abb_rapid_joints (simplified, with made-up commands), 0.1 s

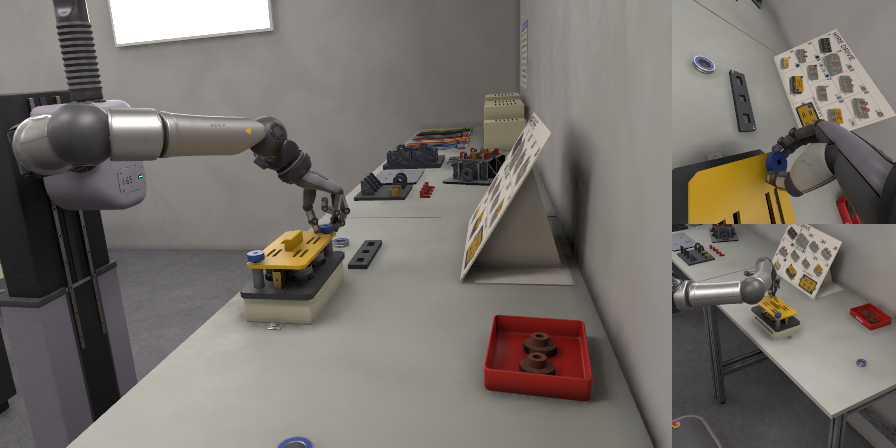R joints 100 42 76 100 -102 -48 29, 549 -33 113, 0 0 -100, 82 58 0, 21, tips 8 21 104, 21 53 105, 6 56 106, -8 36 47. Torso joints 775. Base. Camera 856 -994 380, -28 93 -25, 96 27 -8
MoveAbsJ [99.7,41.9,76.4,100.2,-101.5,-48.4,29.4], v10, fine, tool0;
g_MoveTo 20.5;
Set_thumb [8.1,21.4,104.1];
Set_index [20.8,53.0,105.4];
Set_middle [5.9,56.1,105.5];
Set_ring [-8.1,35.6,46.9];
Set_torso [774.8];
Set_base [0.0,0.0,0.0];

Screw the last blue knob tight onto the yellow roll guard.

MoveAbsJ [99.8,41.9,76.3,100.3,-101.8,-48.6,29.9], v10, fine, tool0;
g_MoveTo 24.3;
Set_thumb [9.1,19.4,104.1];
Set_index [20.8,56.0,105.4];
Set_middle [5.9,59.1,105.5];
Set_ring [-8.1,35.2,47.3];
Set_base [-0.2,0.1,0.0];
